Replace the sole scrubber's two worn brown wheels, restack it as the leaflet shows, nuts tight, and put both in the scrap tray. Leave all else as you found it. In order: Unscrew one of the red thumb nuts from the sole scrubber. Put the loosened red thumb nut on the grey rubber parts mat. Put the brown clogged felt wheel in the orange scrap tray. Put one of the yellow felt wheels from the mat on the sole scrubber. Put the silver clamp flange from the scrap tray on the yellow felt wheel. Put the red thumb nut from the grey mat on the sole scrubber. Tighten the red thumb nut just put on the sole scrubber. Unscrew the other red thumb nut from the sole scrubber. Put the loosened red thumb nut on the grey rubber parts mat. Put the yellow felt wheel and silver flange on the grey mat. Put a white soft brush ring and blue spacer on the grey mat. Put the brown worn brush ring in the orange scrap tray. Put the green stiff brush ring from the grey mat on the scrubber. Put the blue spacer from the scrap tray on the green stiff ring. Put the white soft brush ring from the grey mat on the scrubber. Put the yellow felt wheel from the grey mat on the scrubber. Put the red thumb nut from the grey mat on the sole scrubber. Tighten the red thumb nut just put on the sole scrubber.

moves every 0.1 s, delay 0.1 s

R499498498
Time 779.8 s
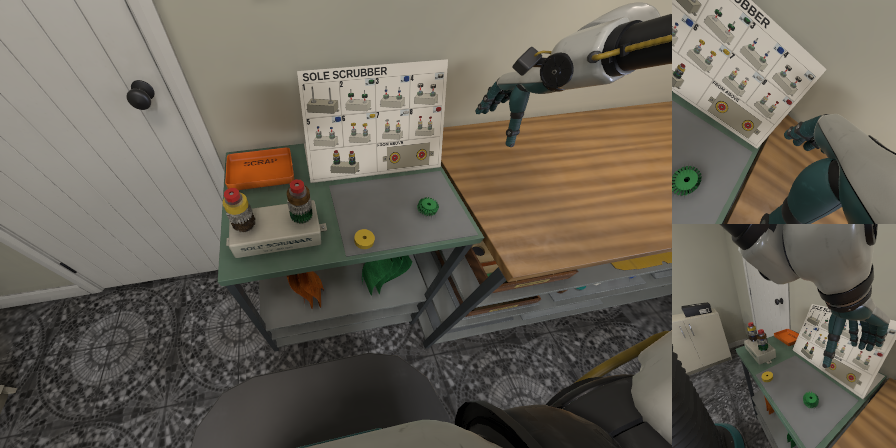C553 R590587386500600500480500598096t515488623i521606624m504606625r487607622l472604602e601502290 E489551

R499496498
R499490498e500493499
R499481498e500485499
R499473498501500500500e497477499
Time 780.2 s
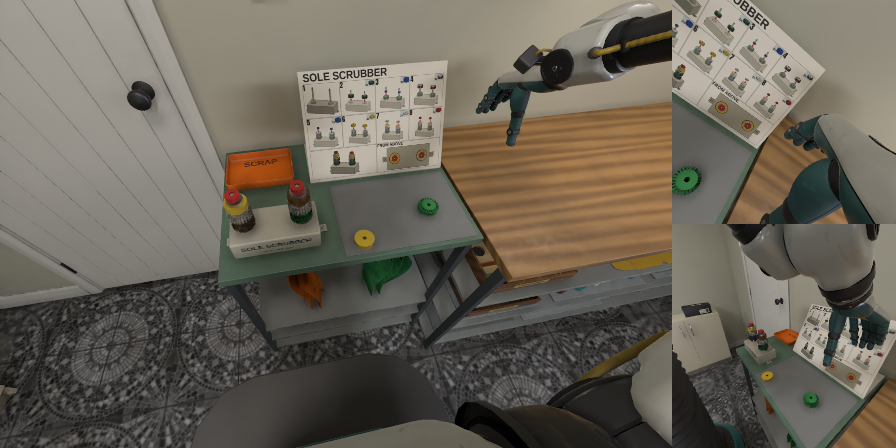C553 R590586386500600499480501598096t515488623i521606624m504606625r487607622l472604602e600503290 E489551

R498472497e496475500
R498475497e496476501
R499477498e496477502
R499479499e496478503
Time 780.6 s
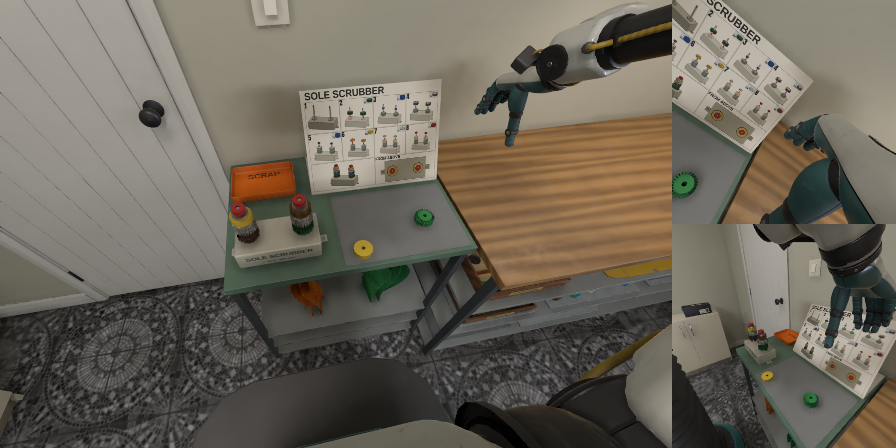C552 R590585388499600500480500598096t515488623i521606624m504606625r487607622l472604602e598502292 E489551

R499478499e497478502
R499478498e498478502
R499477498e498478502
R499477498e498478502
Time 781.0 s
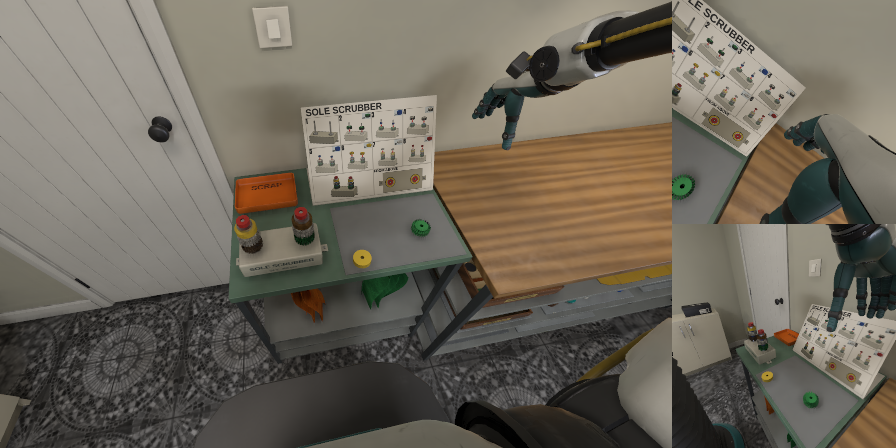C551 R590586390499600500480500598096t515488623i521606624m504606625r487607622l472604602e596502294 E489551

R498477498e498478502
R498478498e499478502
R499482498e501481503
R499488498e502487502
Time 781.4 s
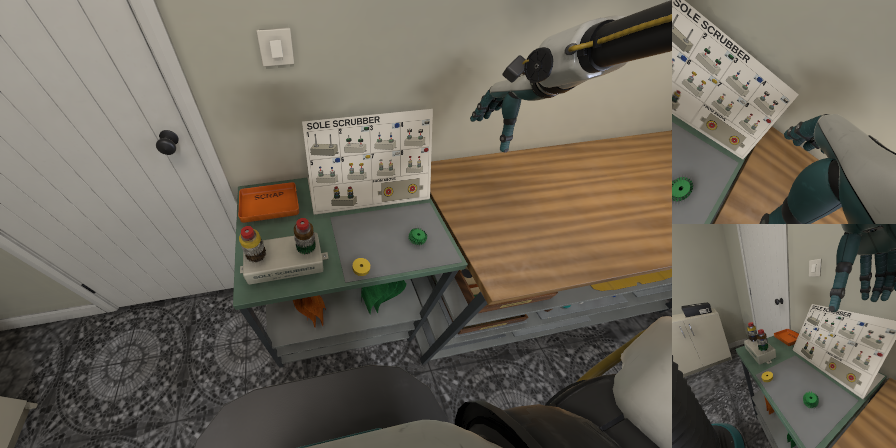C551 R589587391499600500480500598096t515488623i521606624m504606625r487607622l472604602e594502296 E489551

hold
hold
hold
hold
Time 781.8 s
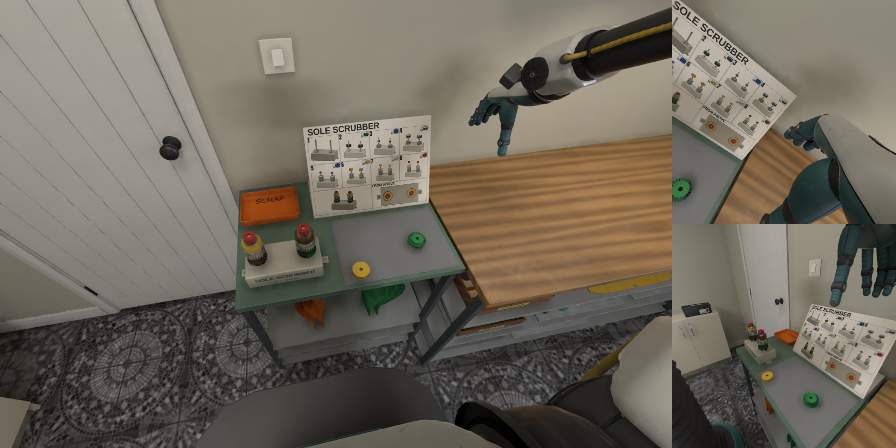C551 R589589391499600500480500598096t515488623i521606624m504606625r487607622l472604602e594501297 E489551

R499496497
hold
R499498497
R500500495499500500500
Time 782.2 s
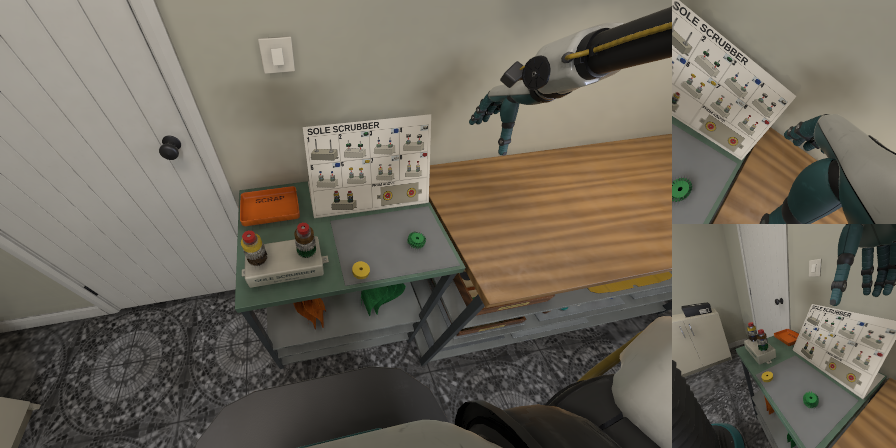C551 R589589391500600500480500598096t515488623i521606624m504606625r487607622l472604602e594501297 E489551

R502502493498500500500
R505505490497500500500
R507507488497500499500
R509510484496500499500
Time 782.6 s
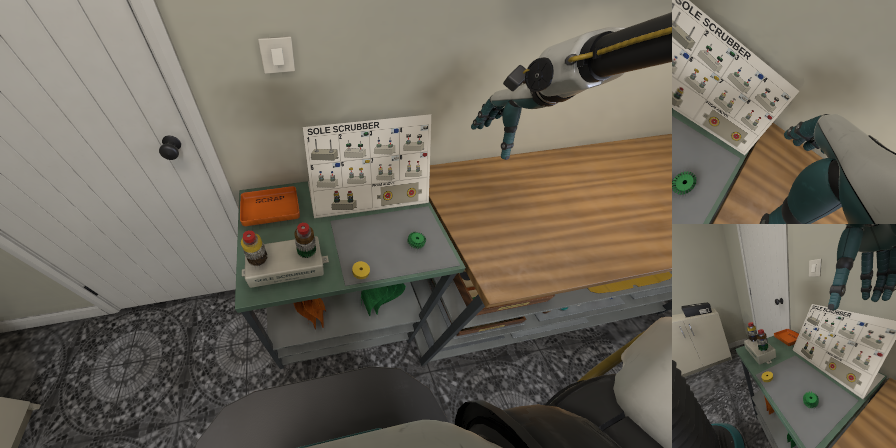C551 R591591389499600497480503598096t515488623i521606624m504606625r487607622l472604602e596502296 E489551

R510513481495500500500
R510515479494500500500
R511517477493500499500
R511519475493500499500
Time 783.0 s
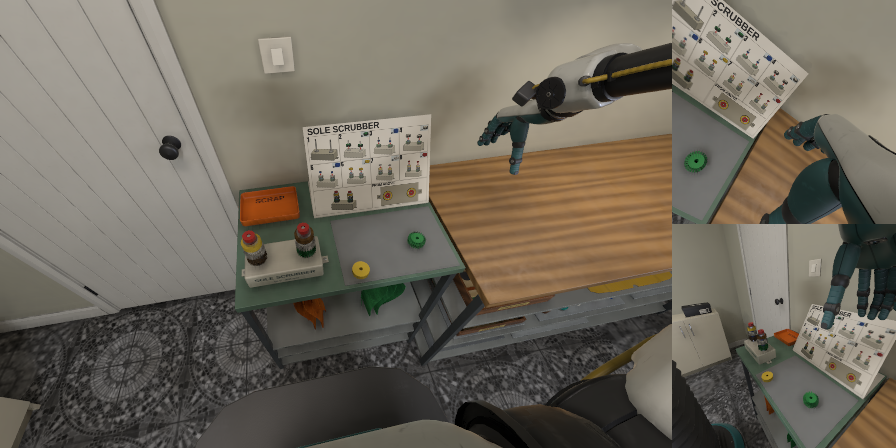C551 R595597382500599489480510598096t515488623i521606624m504606625r487607622l472604602e603507293 E489551

R511522474493500499500
R510523473493499499500
R509525472492499499500
R508525471493499499500
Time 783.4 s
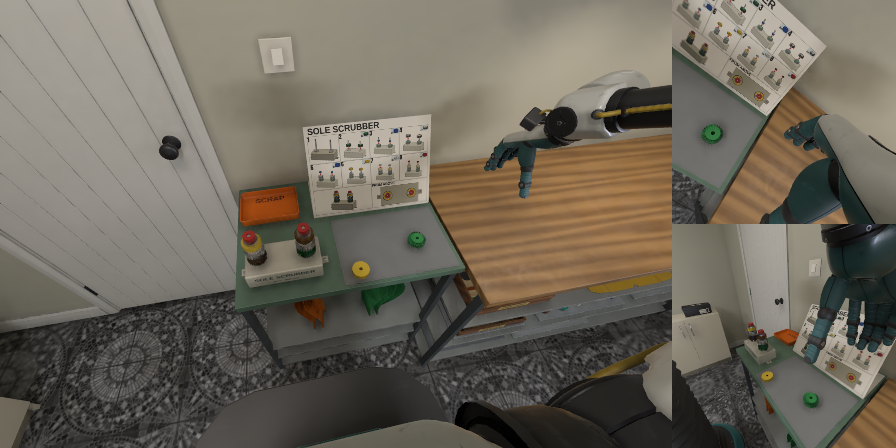C551 R600606372501598480480520596096t515488623i521606624m504606625r487607622l472604602e612515288 E489551

R506526471493499498500
R504527471494499498500
R501527473495499497500
R499527475496500497500
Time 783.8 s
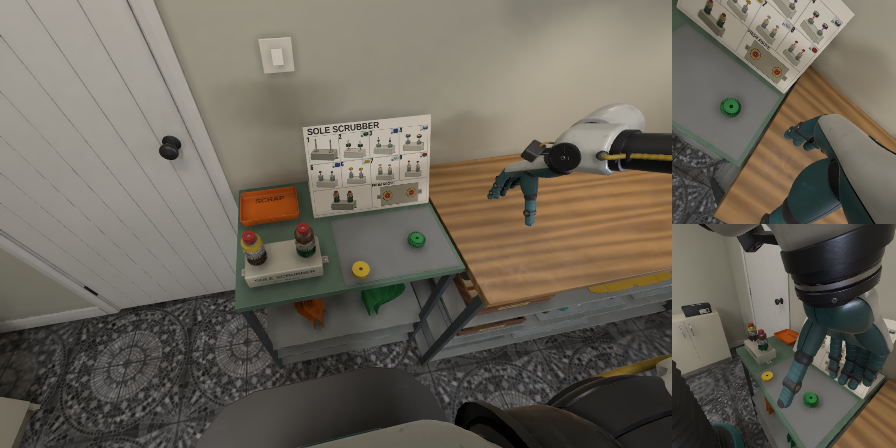C551 R603618361504596471479529593096t515488623i521606624m504606625r487607622l472604602e621528280 E489551

R496525477496500496500
R494523480498500496500
R491522483499501496500
R488520486501502497500e503549483
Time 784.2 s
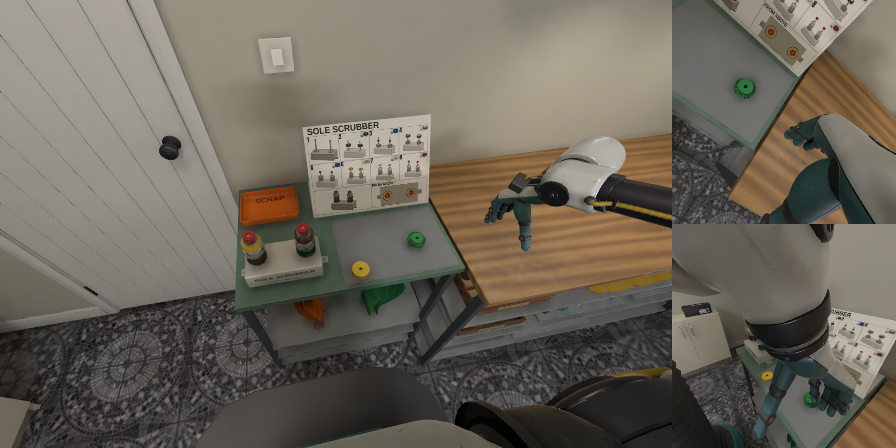C551 R602628352508594467481534592096t515488623i521606624m504606625r487607622l472604602e627547273 E489551

R487517488502503496500e499552483
R484514490503504496500e495558482
R484510493504505496500e492553486
R482507495505506496500
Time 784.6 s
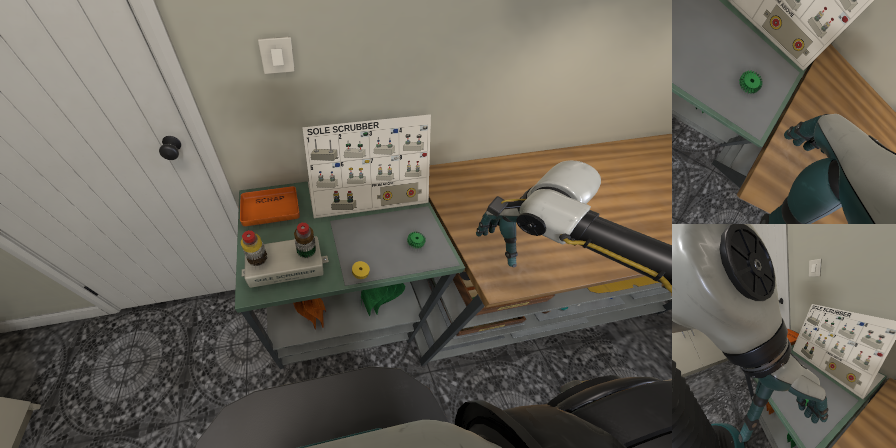C551 R597635348512595470487532594096t515488623i521606624m504606625r487607622l472604602e627567266 E489551

R482504497506508496500
R481501497507509497500
R481498498507510498500
R482495498508511498500
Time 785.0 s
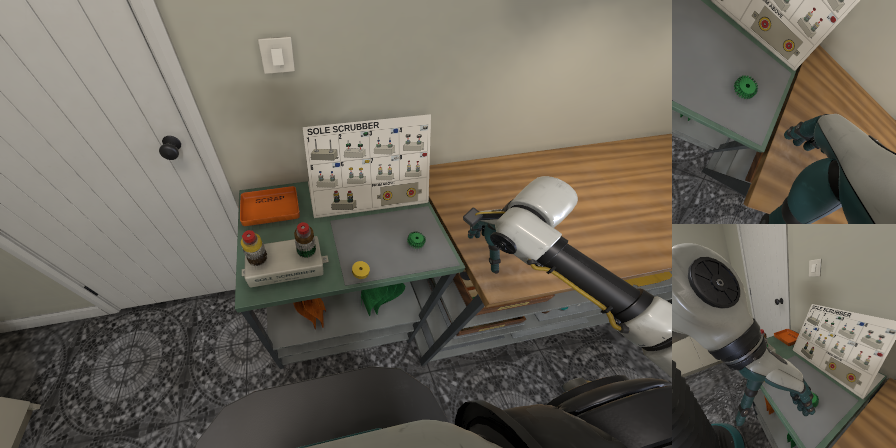C551 R591637347513596477499523597096t515488623i521606624m504606625r487607622l472604602e621588261 E489551

R483493498508512498500
R484491497507513499500
R484490496507514500500
R486489496507514501500
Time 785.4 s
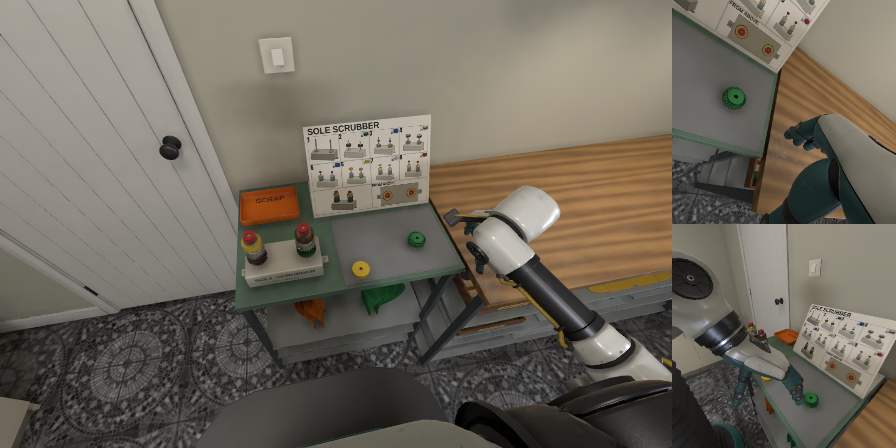C551 R584634346510598485517513598096t515488623i521606624m504606625r487607622l472604602e610604259 E489551

R487489494506514501500
R488488494505513501500
R489489493505513502500
R490490493505512502500
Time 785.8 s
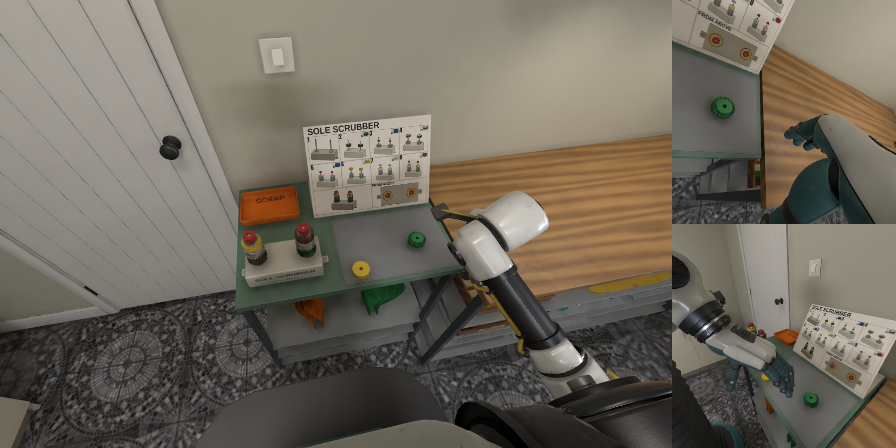C551 R580630344506600492535505593096t515488623i521606624m504606625r487607622l472604602e597616258 E489551

R491491493504511502500
R492491493503510502500
R493492493502510502500
R494494494502508502500
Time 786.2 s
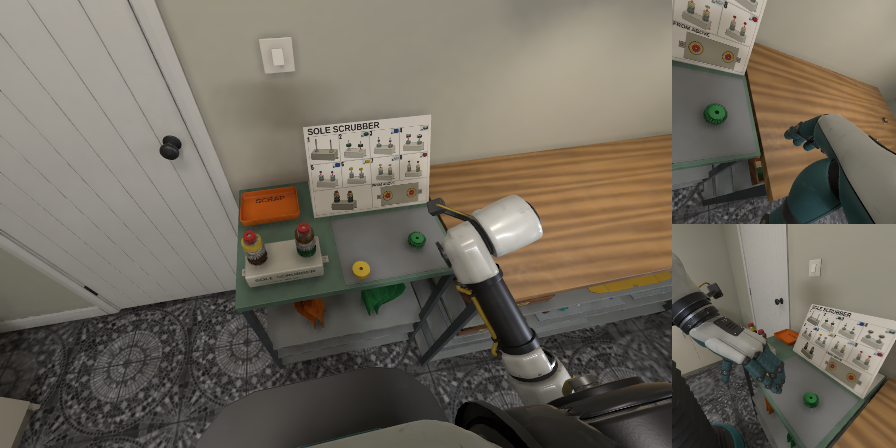C551 R577627341502600498549501587096t515488623i521606624m504606625r487607622l472604602e588622258 E489551

R495495495502506502500
R496496496501504501500
R497497497500503500500
R497498499500502500500
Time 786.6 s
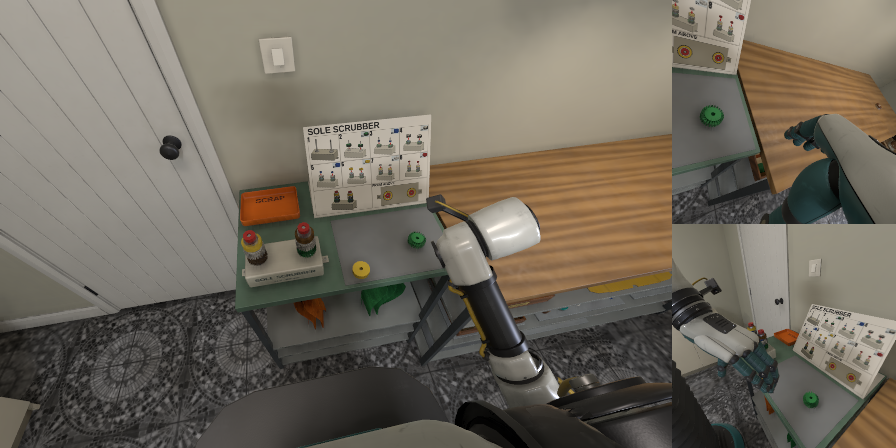C551 R576625339500600500556500583096t515488623i521606624m504606625r487607622l472604602e583625258 E489551

hold
hold
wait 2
R498498500
R497497500
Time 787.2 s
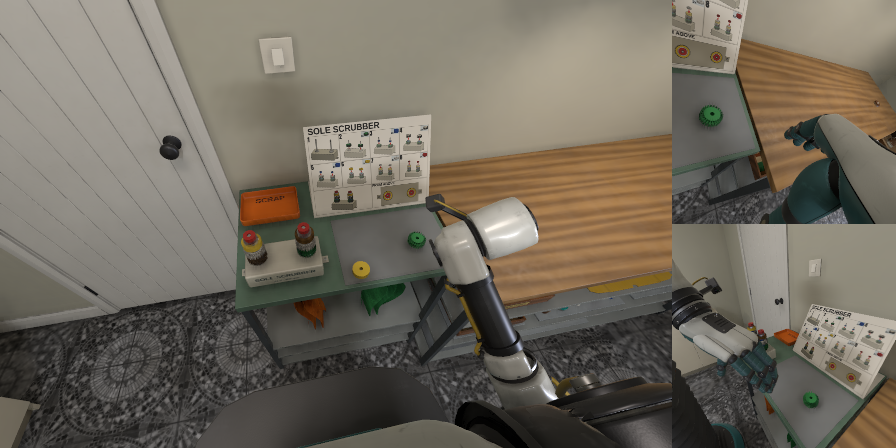C551 R576625339500600500557500582096t515488623i521606624m504606625r487607622l472604602e581626258 E489551

hold
hold
hold
B500501501
B504506509
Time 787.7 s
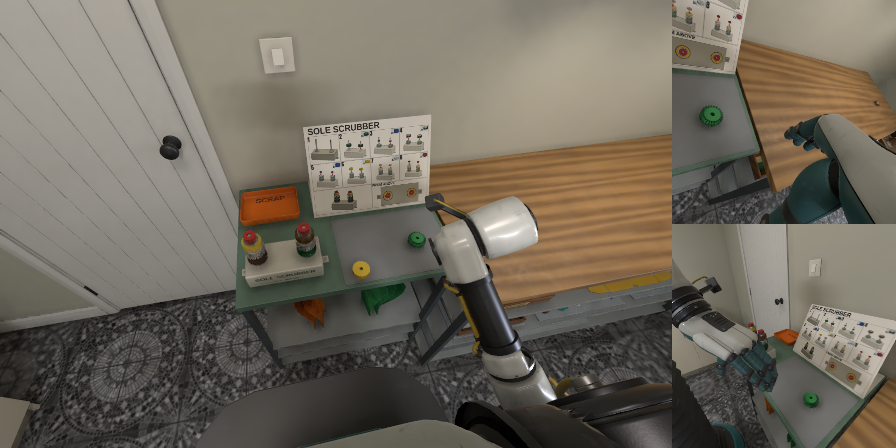C551 R575625339500600500557500582096t515488623i521606624m504606625r487607622l472604602e580626259 E489551

B510516523
B517528539
B523538553
B527546563
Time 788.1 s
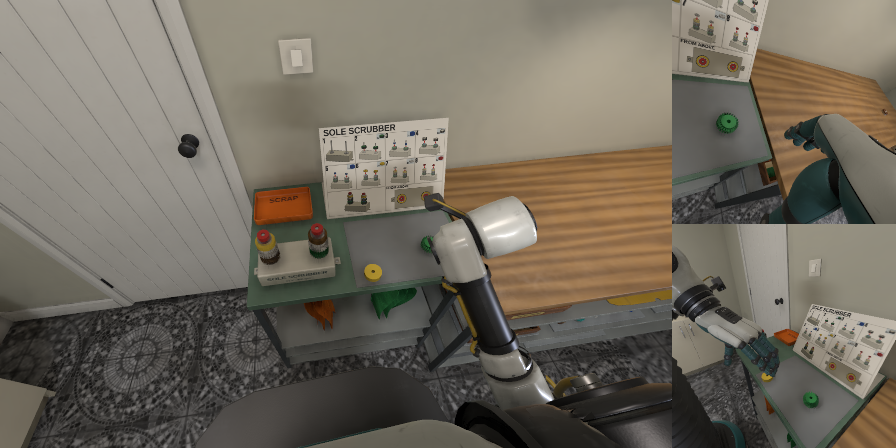C550 R574625340499600500557501582096t515488623i521606624m504606625r487607622l472604602e575627261 E489551

B529550568
B529551571
B527547567
B524542559
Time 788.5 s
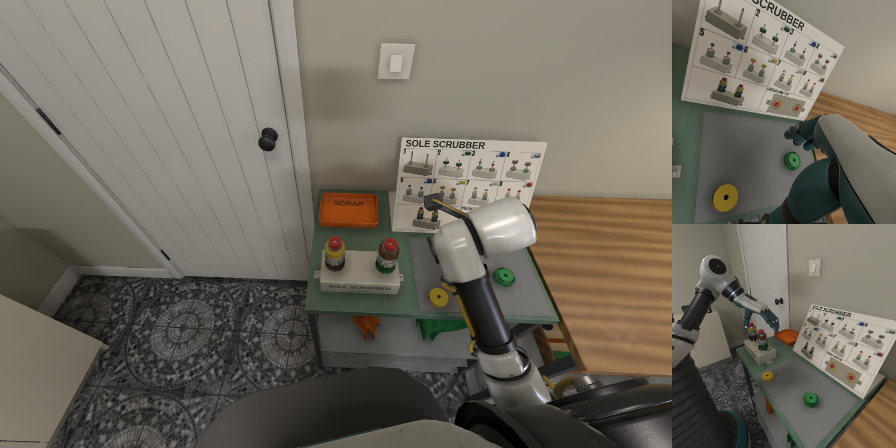C551 R575625338500600499557501582096t515488623i521606624m504606625r487607622l472604602e579626258 E489551

B520534547
B514523532
B507511516
hold
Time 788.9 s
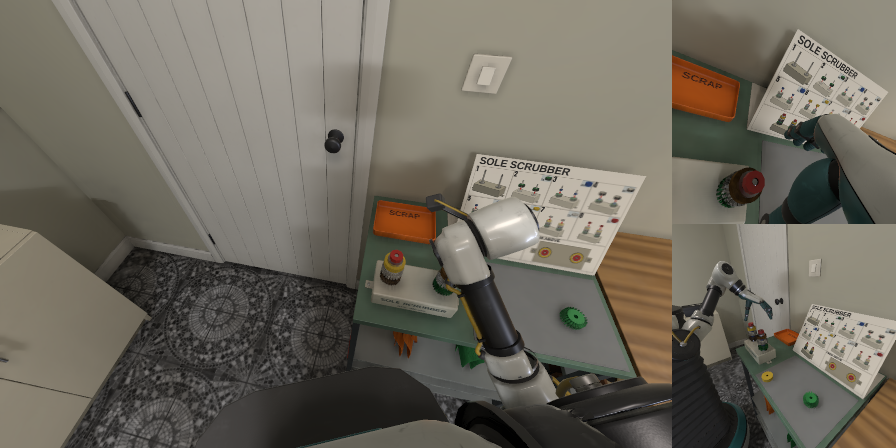C551 R576625339500600499557500582096t515488623i521606624m504606625r487607622l472604602e583625257 E489551

hold
R502499499
hold
hold
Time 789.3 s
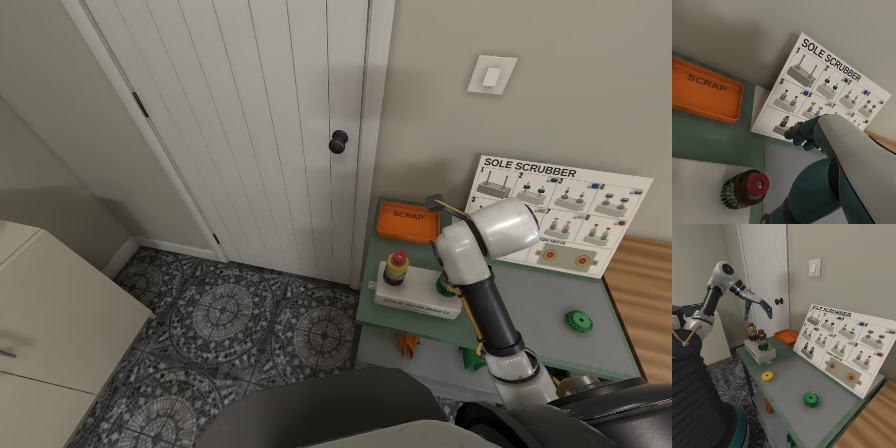C550 R575625339499600500557501582096t515488623i521606624m504606625r487607622l472604602e580625259 E489551

hold
hold
hold
hold
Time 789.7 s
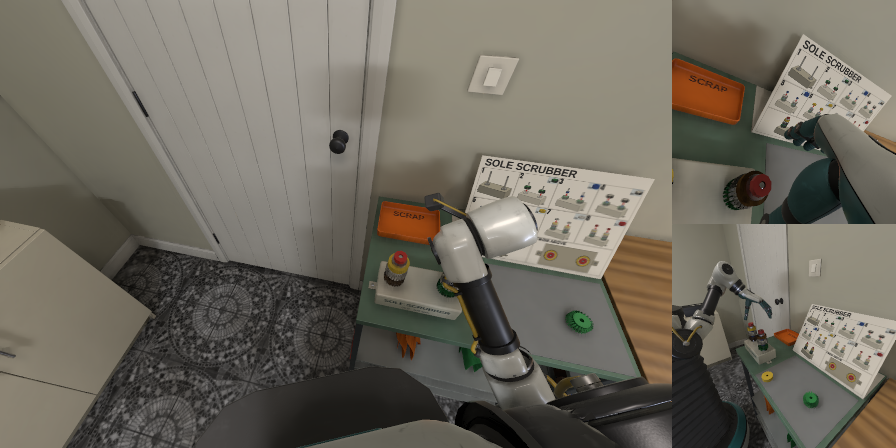C551 R575625339500600500557500582096t515488623i521606624m504606625r487607622l472604602e580626259 E489551

hold
hold
E487500
E460501
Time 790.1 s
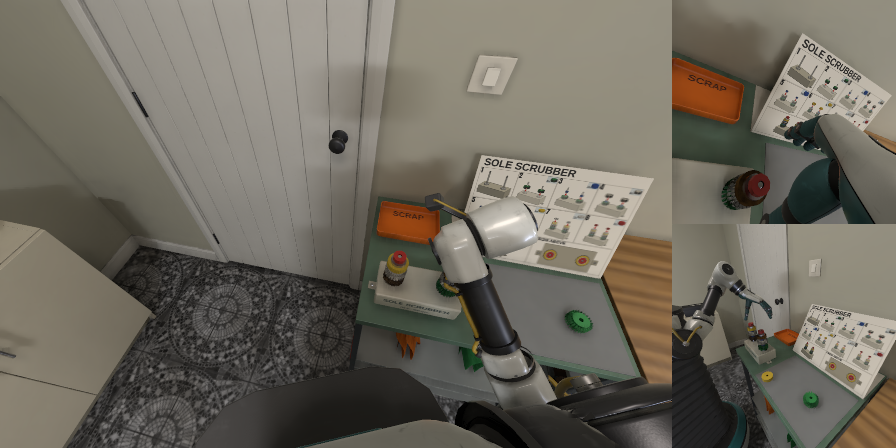C551 R575625339500600500557500582096t515488623i521606624m504606625r487607622l472604602e579626259 E489551

E425502
E394503
E376503
E374503
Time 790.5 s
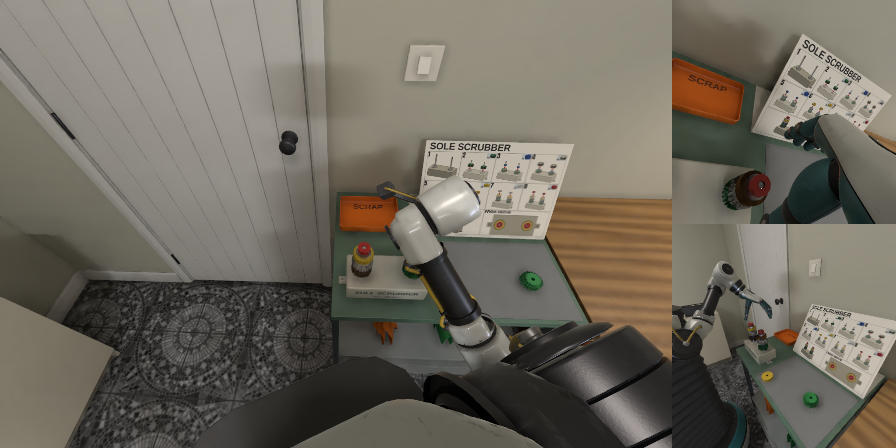C551 R547625353500600500535500594096t515488623i521606624m504606625r487607622l472604602e571626277 E475551

E389503
E420503
hold
hold
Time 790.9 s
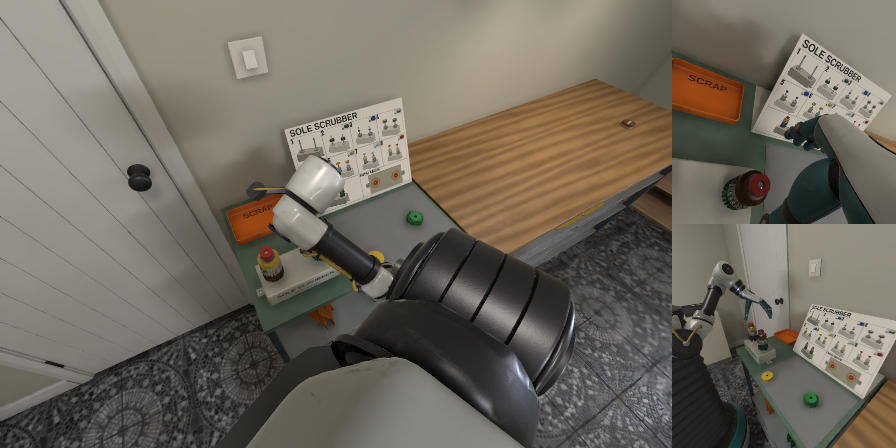C552 R487625359500600500487500599096t515488623i521606624m504606625r487607622l472604602e544626303 E447552

hold
hold
hold
hold
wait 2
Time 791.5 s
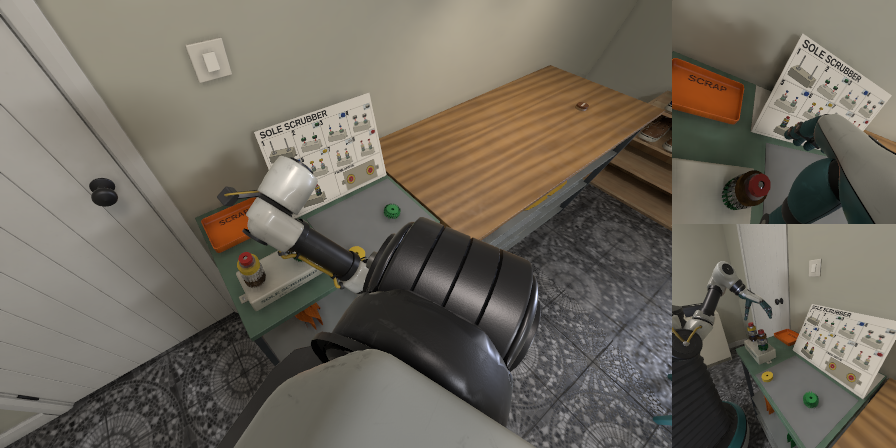C552 R478625357500600500480500598096t515488623i521606624m504606625r487607622l472604602e539626305 E443552

Ri501500500r500494501l500499500
Ri502500500m501500500r500467498l502482507
Rm502500500r502439474l505451500
Ri502500500r502447453l507438474
Rr504472453l505458452
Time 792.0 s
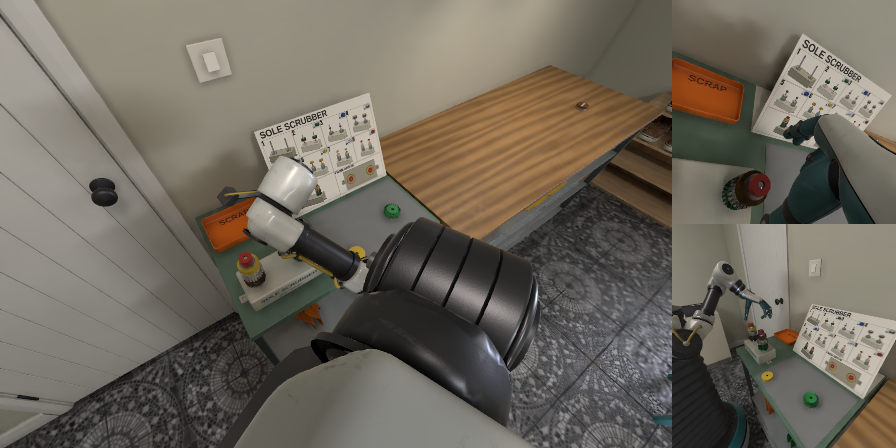C552 R478624357500600500480500598096t515488623i523606624m505606625r487554607l474566607e539626305 E443552

Rr501494475l503486463
Rl500502484
Rr500500498l500501496
R499500499500503500500t500510501i500487501m500489500r500501496l501501496
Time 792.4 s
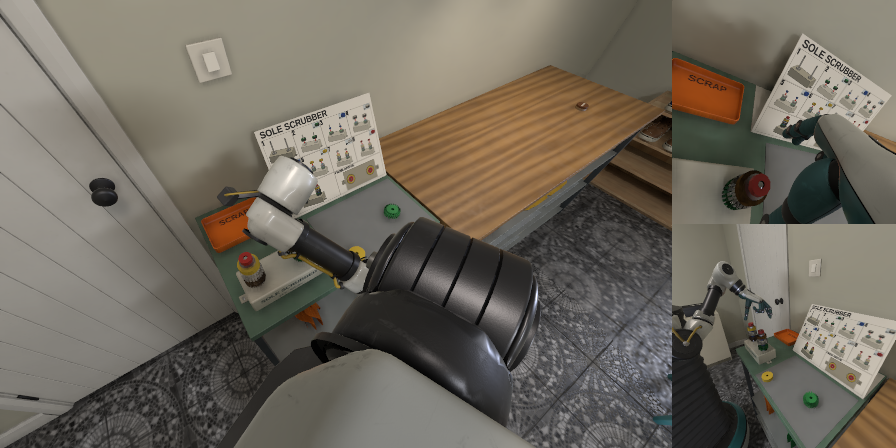C552 R478624357500600500480500598096t515488623i524605624m506606625r490540570l478539563e539626305 E443552

R500502500500508500500t500512501m500488500
R501504501500514500500t500514501i500488500m500488500r500500497
R502506501500518500500t500512500i500489500m500488500
R503508501500520500500t500512500i500488500m500488500
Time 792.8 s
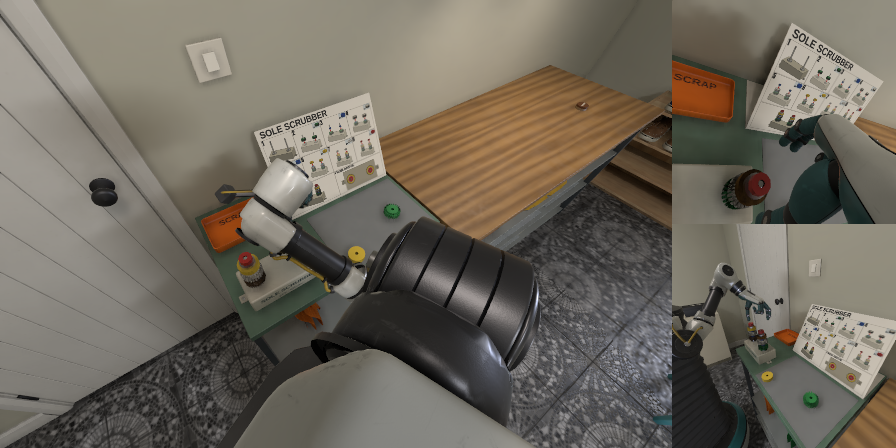C552 R479626358499600499493501600074t515502624i524590625m506593625r490540567l479539559e535627302 E443552

R504512502501521500500t500512500i500488500m500488500
R503520503500518499500t500504500i500499500m500498500
R502532502500510499500t501522497i499490499m500490498r500501498l500500499
R501535500500504500500t500503500i500497500m500495500r500501500l500500501
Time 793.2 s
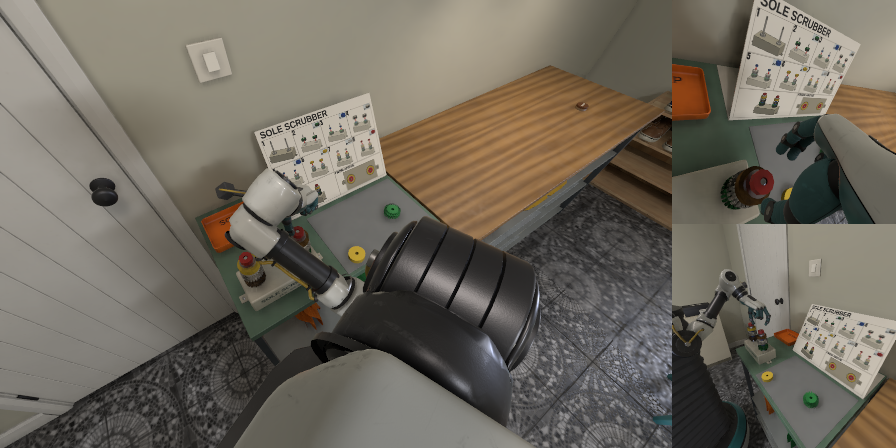C552 R480633359500600499519501598052t515514624i524580626m506581625r490540566l479539559e529630297 E443552

R501526498t500504500i500496500m500496500l500500501
R500513498t499493501i500502500r500500501
hold
Rt500497500
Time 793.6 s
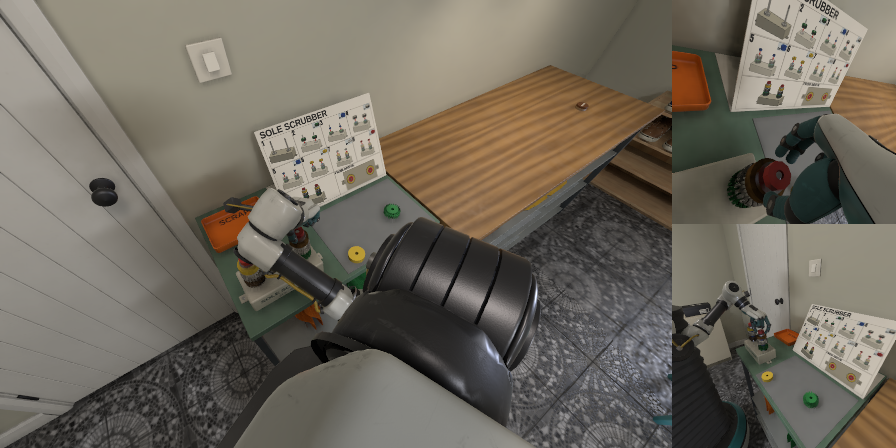C552 R481642359499600499521501598041t515519624i524575625m506576625r490541566l479539560e532631292 E443552

hold
hold
Rt500505500i500496500m500496500
hold
Rt500505500i500496500m500496500
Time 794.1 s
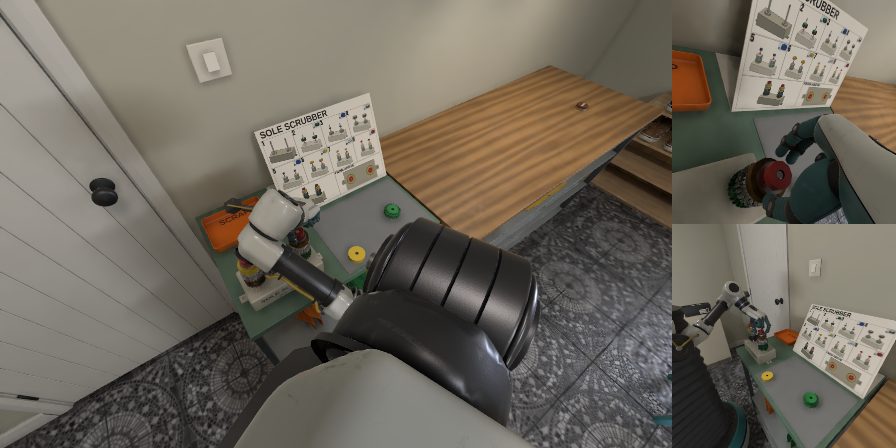C552 R481642359499600499521501598039t515520624i523574625m506574625r490541566l479539560e532631291 E443552

Rt500504500i500496500m501496500
Rt500504500i500496500m501496500
Rt500504500i500496500m500496500
Rt500499500i500496500m500495500
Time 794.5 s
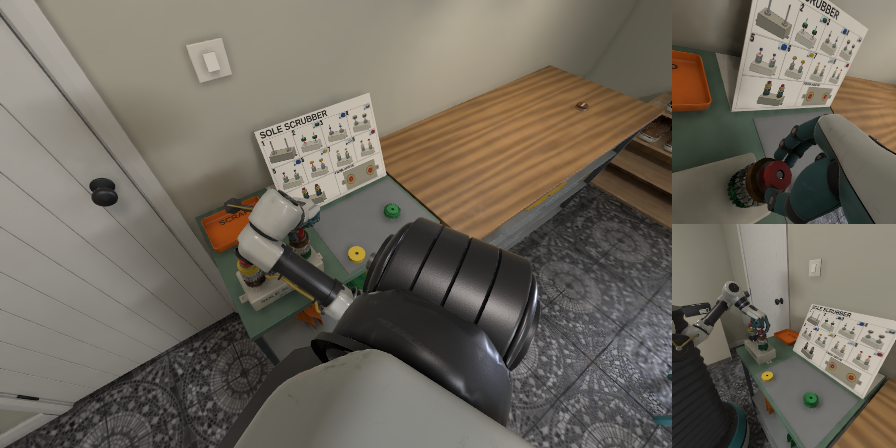C552 R481642359499600499521501598030t515524625i523569625m507569625r490541566l479539560e532631291 E443552

R499499500t500499500i500496500m500495500
Ri500501500m500495500
R499499499500498500500t501509498i500497499m500498499r500500499l500500499
R498499498500495500500t502519495i499493498m499495497r500500497l500500497
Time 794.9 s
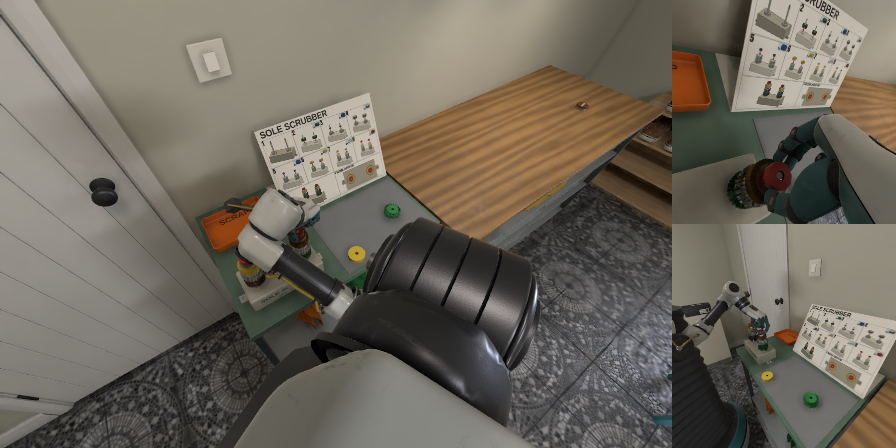C552 R481642360499600500521501598028t515523625i524567625m507564625r490541566l479539560e533631292 E443552

R498499499500486500500
R498498500500476500500t501516496i499493498m500493497r500500497l501500497
R499498500501469500500t501518495i499491498m500492497r500500497
R498498500501466500500t499521494i499490497m500492497r500500497l501501498
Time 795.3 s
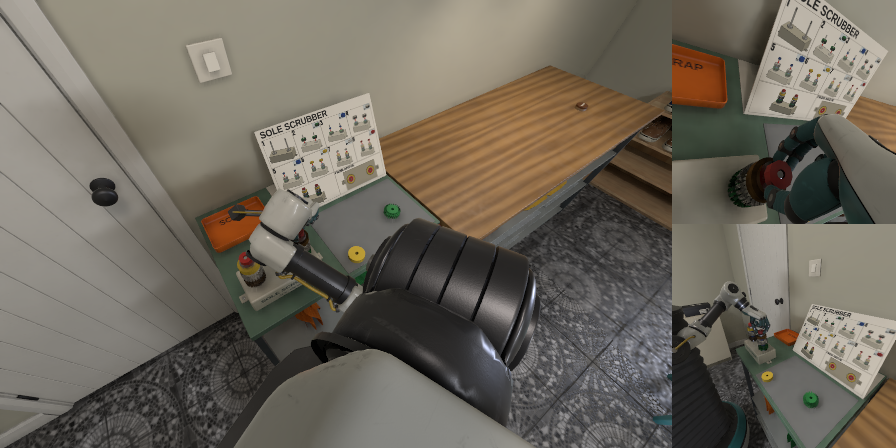C552 R481643360500600499498501600024t518526624i523566625m506564624r490540563l479540556e539629294 E443552

R497498500500466500500t496523493i499489497m500492497r500500497l500501498
R497498500500467500500t493524492i499488496r500500497l500500498
R498498499500474500500t491524492m501492497l500500498
R498498499500482501500t490524492r500501497l500501498
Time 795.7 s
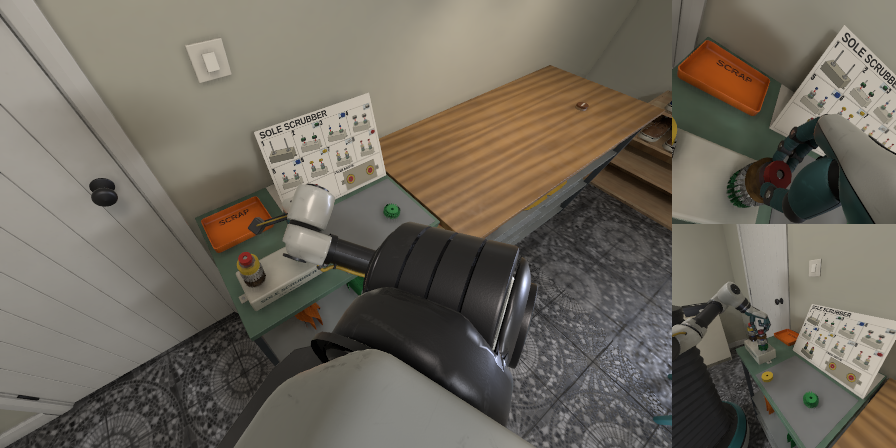C552 R481642359501600500455500589022t521527624i524566625m505562624r490540559l479540554e561617307 E443552

R497498498499490501500
hold
R496499498500500500500t495512497i499493499m500496499
R496498498500502500500t501500500i500499500m500499500r500499501l500499501
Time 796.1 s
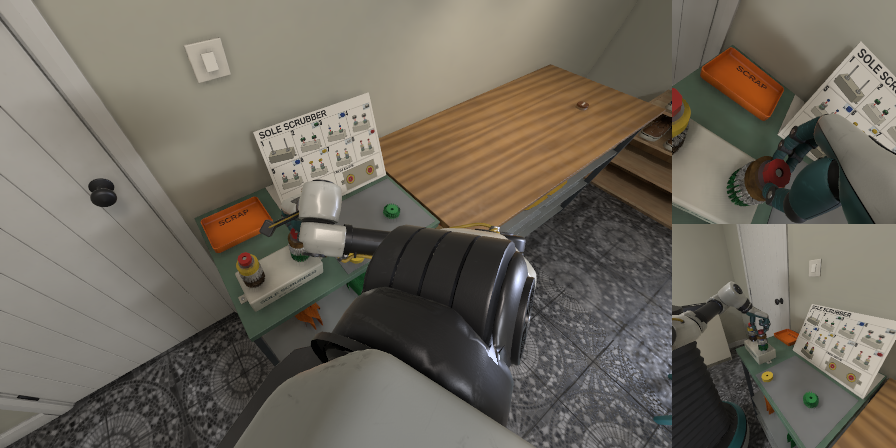C552 R481642359500600499445501583022t520527624i524567625m506563624r490541557l478541552e571604316 E443552

R496498498500502500500t500498500i500502500m500502500
Rt500496500i500504500m500504500
Rt499493500i500507500m501509500r500500502l500500502
Rt497494500i500505500m501510500r500499503l500500503
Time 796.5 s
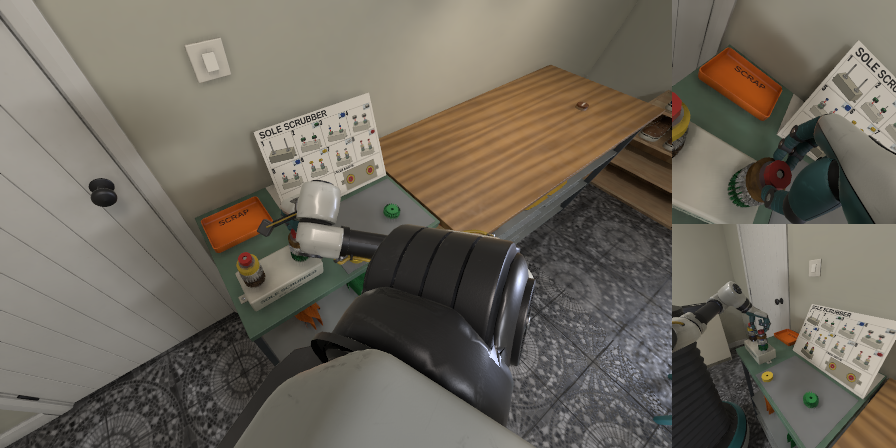C552 R480642359500600499447501585030t520524624i524570625m505567625r490540558l478540553e570607314 E443552

R498500500t496497500r500501504l500500503
Rm500502500r500500504l500500503
Rt498500500r500501503
Rm500499500r500500502l500500502
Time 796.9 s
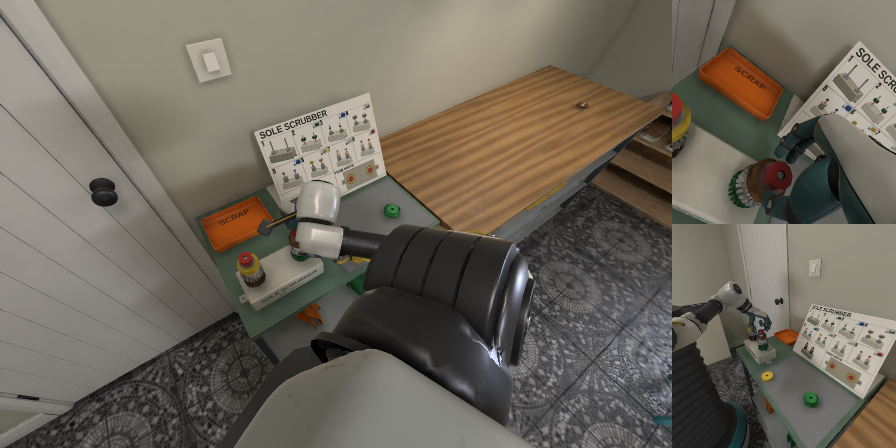C552 R480642359500600499447501584040t516519624i524574625m506575625r490540563l478540557e570607315 E443552

Rr500500503l501499502
R499499499500502500500t499499500i500501500m500501500l501499502
R498499499500504500500
R498499500501512500500
R498499500501522500500
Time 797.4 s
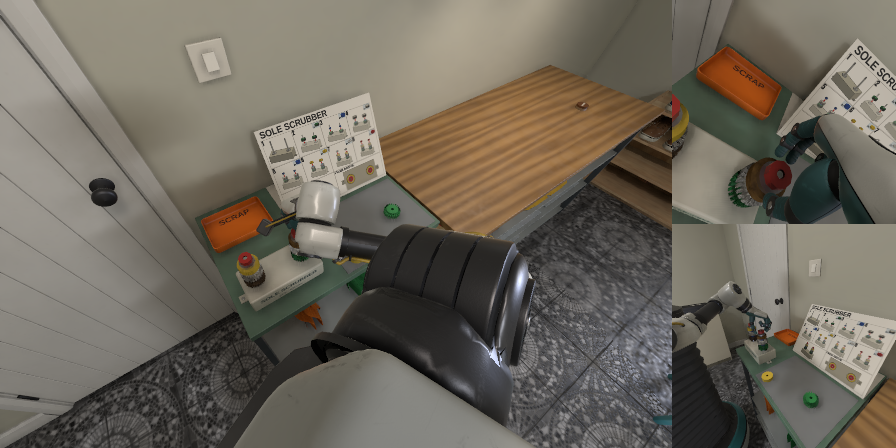C552 R480642359500600499449501586041t515519624i524575625m506575625r490540566l479539559e569609313 E443552

R498499499500529500500
R498499499500535499500
R499500499500542499500
R498500498500538499500t500503500i499498500m500499500
